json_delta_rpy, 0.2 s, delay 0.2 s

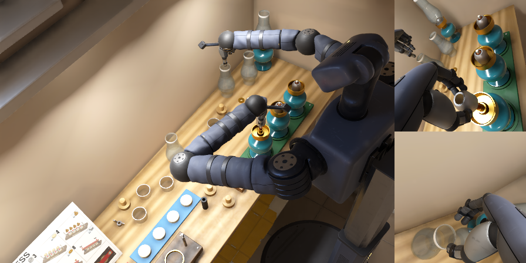R 749 -191 225, 0 0 -100, 75 -66 0, 41, tips 15 19 125, 24 75 126, 7 75 126, -10 40 66, -21 39 60. L 394 -32 252, 0 0 -100, -62 78 0, 30, tips 15 -24 124, 24 -69 126, 6 -69 125, -10 -42 56, -22 -42 51. Base. Camera -246 708 1479, 50 -34 -79, -68 -73 -11

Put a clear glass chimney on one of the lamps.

{"right": {"position": {"x": -0.5, "y": 0.1, "z": -15.4}, "grip": 0.63}, "left": {"position": {"x": 0.5, "y": 0.6, "z": -21.2}, "grip": 0.16}}
